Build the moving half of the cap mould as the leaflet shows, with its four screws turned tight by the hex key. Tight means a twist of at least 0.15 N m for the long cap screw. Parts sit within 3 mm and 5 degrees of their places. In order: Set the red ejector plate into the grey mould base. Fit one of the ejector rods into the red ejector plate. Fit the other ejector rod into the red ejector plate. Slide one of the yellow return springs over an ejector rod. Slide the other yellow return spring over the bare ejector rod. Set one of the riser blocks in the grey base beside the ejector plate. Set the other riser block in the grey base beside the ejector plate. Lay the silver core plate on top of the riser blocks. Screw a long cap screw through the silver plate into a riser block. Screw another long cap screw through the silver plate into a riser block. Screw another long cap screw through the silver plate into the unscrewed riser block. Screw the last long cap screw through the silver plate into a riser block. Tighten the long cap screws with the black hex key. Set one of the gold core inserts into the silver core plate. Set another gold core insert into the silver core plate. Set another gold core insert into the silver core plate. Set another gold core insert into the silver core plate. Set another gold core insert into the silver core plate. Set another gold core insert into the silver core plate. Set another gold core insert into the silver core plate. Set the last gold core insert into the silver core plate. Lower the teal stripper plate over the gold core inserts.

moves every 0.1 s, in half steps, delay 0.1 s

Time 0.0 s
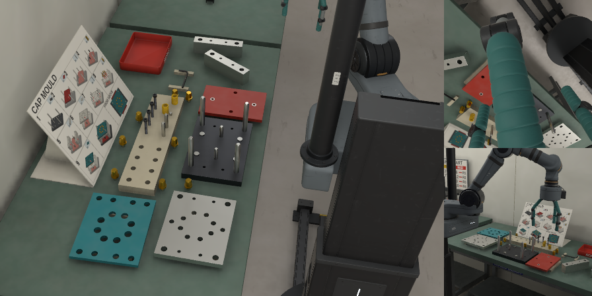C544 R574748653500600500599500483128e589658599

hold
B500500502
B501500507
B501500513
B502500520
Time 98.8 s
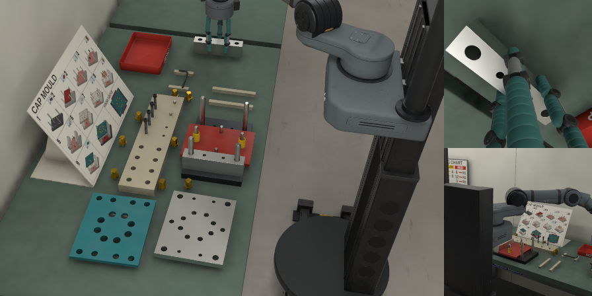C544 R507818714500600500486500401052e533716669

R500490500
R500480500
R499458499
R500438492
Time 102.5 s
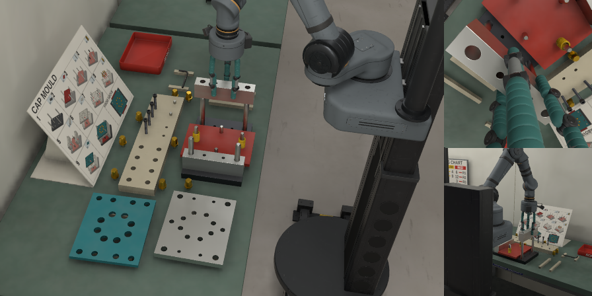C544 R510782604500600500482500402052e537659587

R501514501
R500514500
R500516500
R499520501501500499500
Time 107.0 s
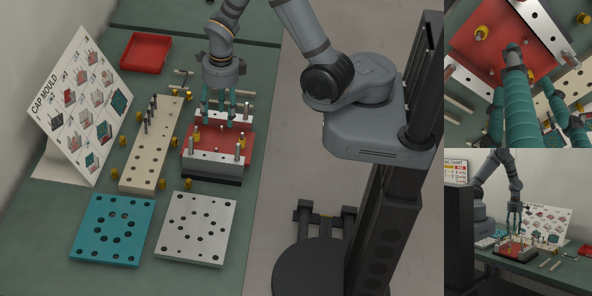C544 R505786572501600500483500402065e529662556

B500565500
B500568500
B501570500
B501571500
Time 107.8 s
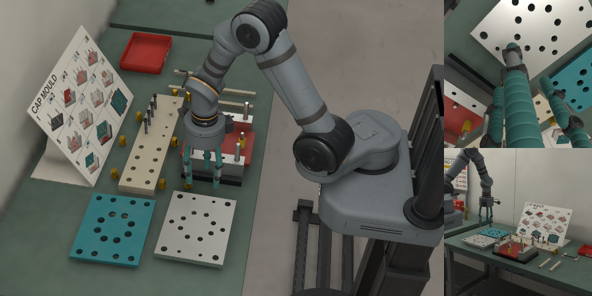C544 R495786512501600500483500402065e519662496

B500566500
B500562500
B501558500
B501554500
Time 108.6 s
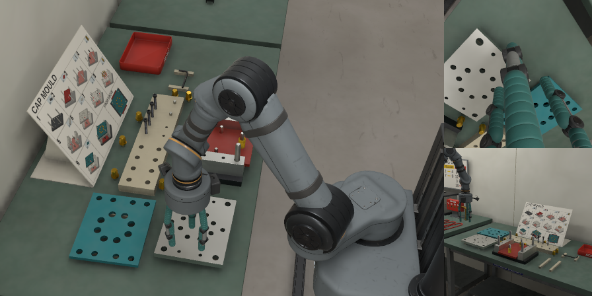C544 R488786466501600500482500402065e512662451

B500520500
B500513500
R500500503
hold
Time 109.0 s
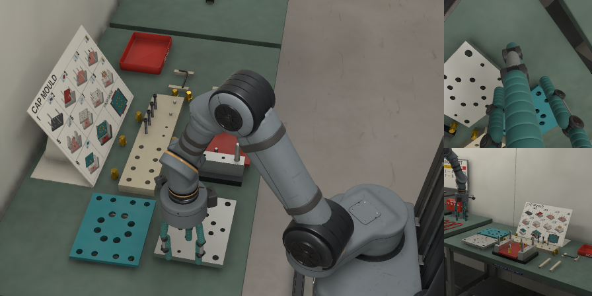C544 R486786460501600500482501402065e511662445

hold
hold
hold
hold
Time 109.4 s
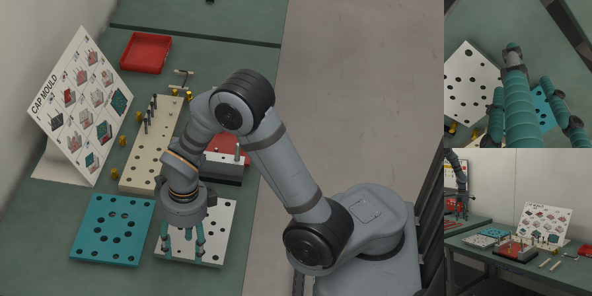C544 R486786461501600500482500402065e511662445

hold
hold
R500488503500498500500
R499476507501494501516
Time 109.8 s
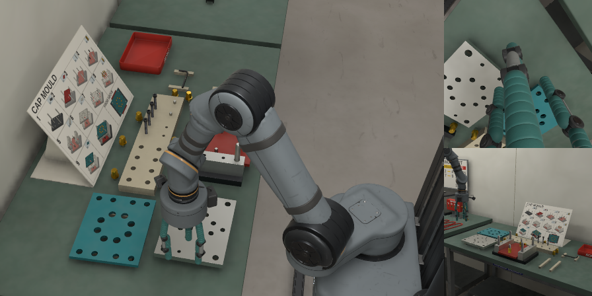C544 R486785461501600500483500401065e511661445

R499480524507478504500
R500492544513460510500
R496502560516448512500
R496508562516444512500
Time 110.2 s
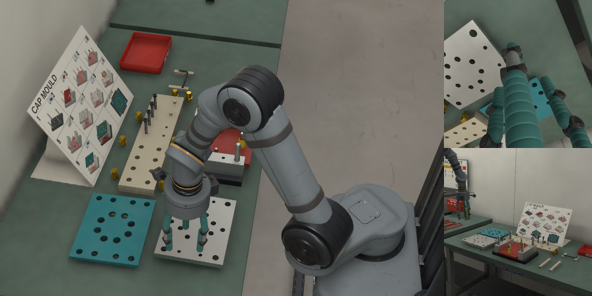C544 R486783469494599508509508401072e515659446

R497508550513456510500
R497506533510470507500
R496504524507476507500
R498504523506478506500
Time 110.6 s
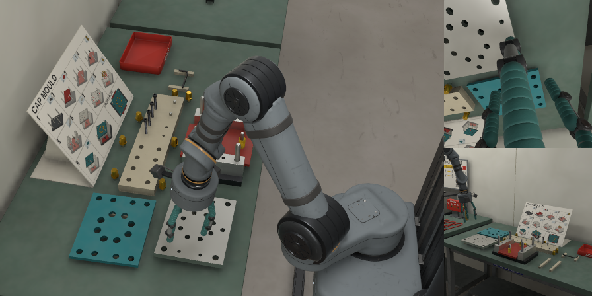C544 R485784477485598513534517408081e515659452

R498504526507478504500e513508504
R496506527507474507500e535528481
R498504528510468510500
R501504531512466508500
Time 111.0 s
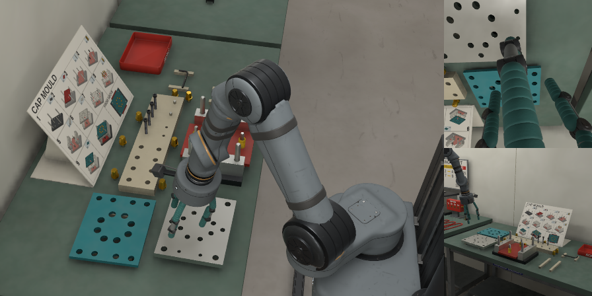C544 R485785483478596515550524417081e521663451

R498508540513462510500e541538503
R493512554516452512500
R495512561519442512500
R499510559520440514500
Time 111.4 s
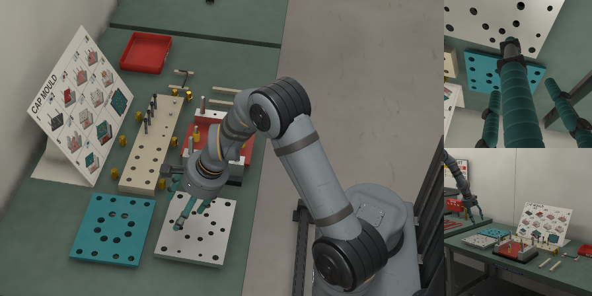C544 R484787494466593515573536442081e531673453

R496520560519442515500e542560543
R494540555517448514500e525566552
R493558545514458511500e513570551
R496568524509474508500e503566541
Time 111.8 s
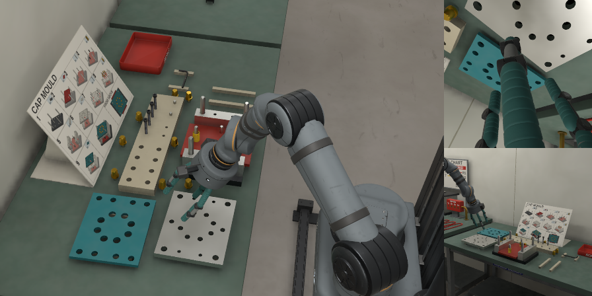C544 R484796506454588510585548478081e537687463

R500564511506486506500e497554530
R499550504e493540519
R499534501e493522510
R499516499e493510507
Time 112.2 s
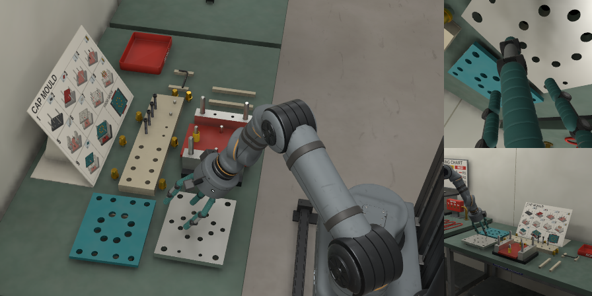C544 R484807507451587509585550484081e536696469

hold
hold
hold
R503508500
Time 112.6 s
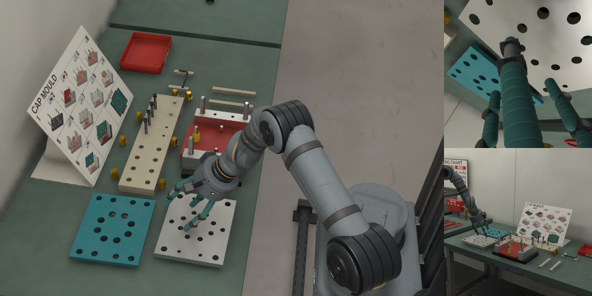C544 R484807507451587509585550484081e535696469

R504518498
R506528497e496520510
R503532497e492520512
R501530499e493520510
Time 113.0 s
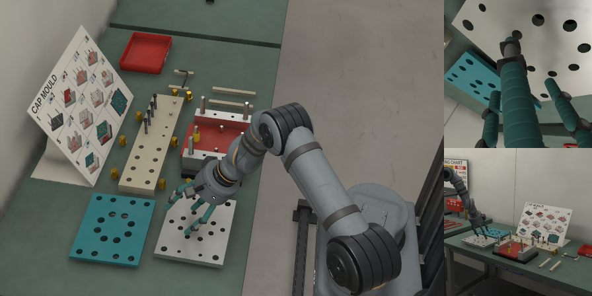C544 R485812507451587509585550484081e535700471

R501520499e497514506
R503514497501496501500e499510507
R504514496500492500500e499506510
R510516493499486499500e499506518
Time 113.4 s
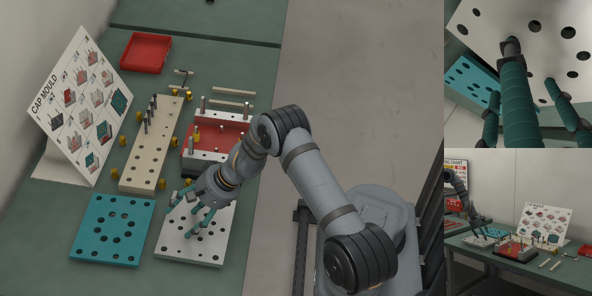C544 R485814506450586509585551486081e534701472

R515516490499478499500e499502527
R519514485499474499500e498502534
R521514484500472497500e495498534
R522514482498472496500
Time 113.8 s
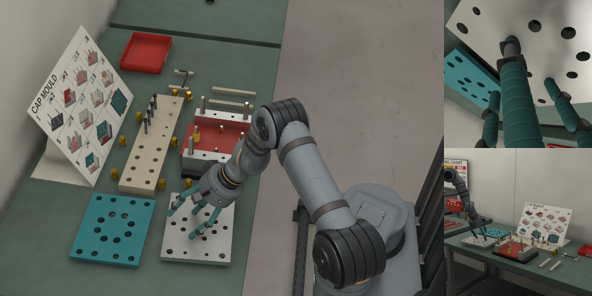C544 R487814505449586502586551499082e534699477

R524514481498472496500
R524514481497472497500
R525514480497472497500
R524514481498472496500
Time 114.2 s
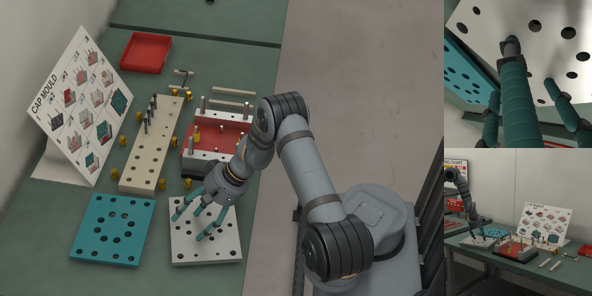C544 R490814503449586493585551514082e535699481

R524514481498472496500
R525514480497472497500
R526514481497472497500
R531514479497470497500
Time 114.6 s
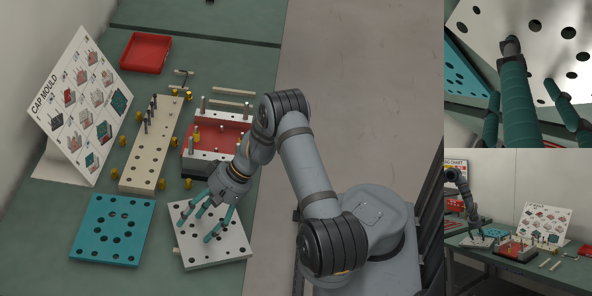C544 R493814500451586485581551529082e536699483

R533512479498472496500
R539510482498480496500
R543510483497488497500
R542508488e515494519
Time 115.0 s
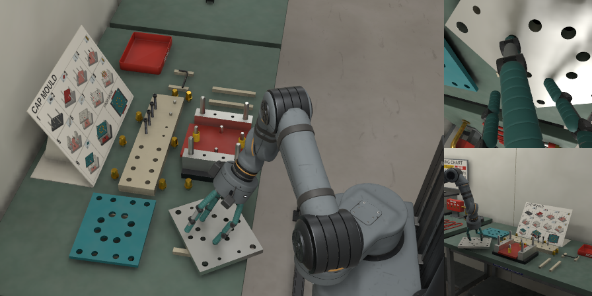C544 R499814498454586479576551539082e538699486

R534508491e509496522
R520506497497498500500
R510504498494498506500
R508500500490500513500e521518533
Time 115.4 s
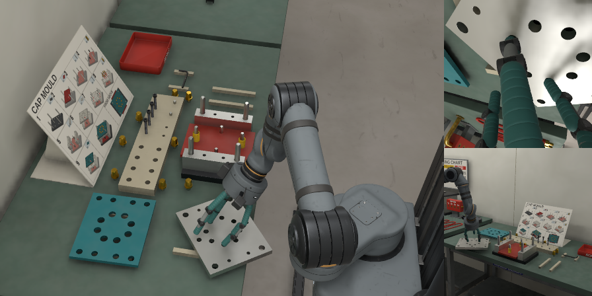C544 R503814497452584477575554539082e541699489

R510498501486500517500
R510496501485500519500
R510496501486502520500
R510494501488502522500
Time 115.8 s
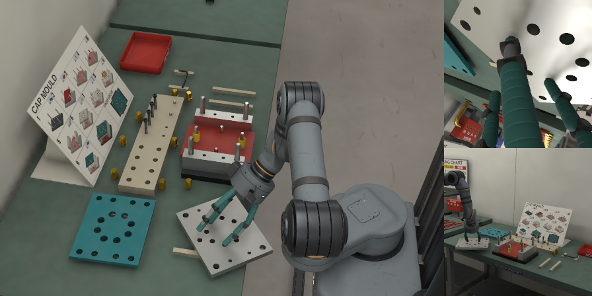C544 R504813497440574469565567535081e547705496

R510494501485502522500
R509494503485502522500
R509496503486502520500
R509496503489502517500
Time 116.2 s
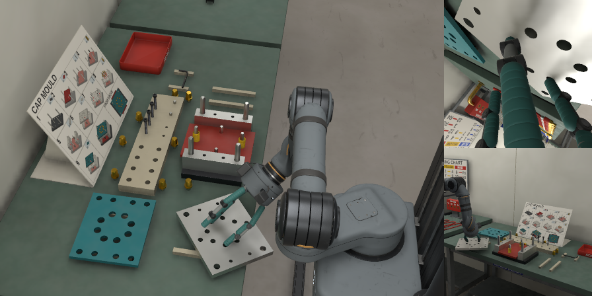C544 R505812498429560463552580528081e554714503

R506496503492502512500
R504496501494502506500
R503492500497502503500
R501486501
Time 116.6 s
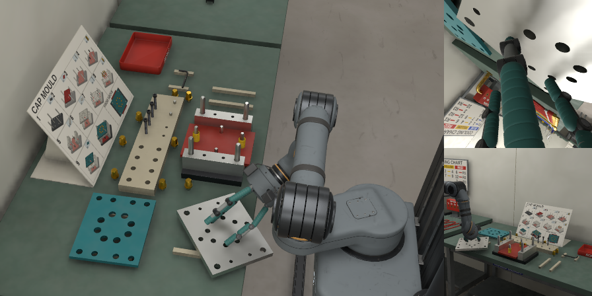C544 R506811498425553461547585525081e557718505

R501482501
R501488499
hold
hold
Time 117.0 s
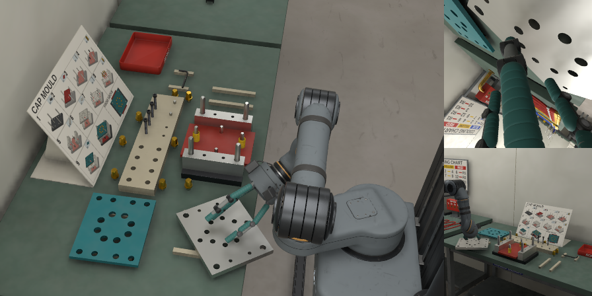C544 R506808498425553462547585524081e557715504

hold
hold
R501492501497500500500
R506484503494500500463
R527482504486504500500
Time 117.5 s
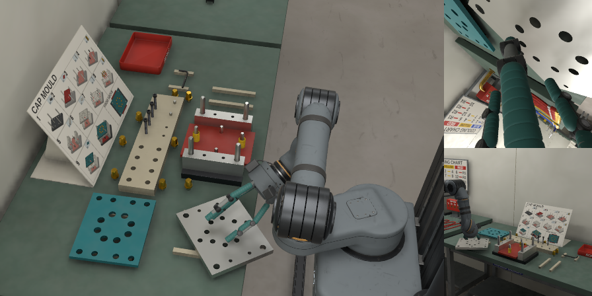C544 R507807498424552461547585523081e558714505

R551486507476506499500
R572492511465508500500
R584498510459510500500
R588500512456510500500
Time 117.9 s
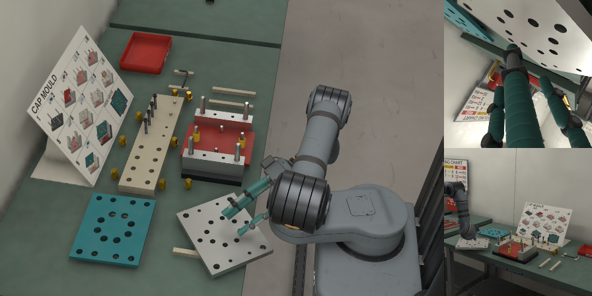C544 R521805500422543455548588499053e569720511

R588500512456510500500
R584506510455510498500
R574512509453512497500
R558524508453512497500
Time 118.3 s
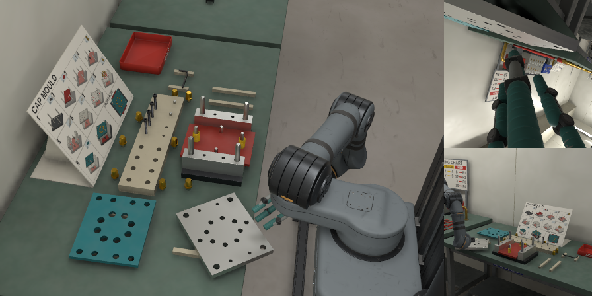C544 R539806502418527450547582466044e585733519

R541532506455512498500
R524542506453512500500
R511548505455512498500
R501546501459510497500e511594488
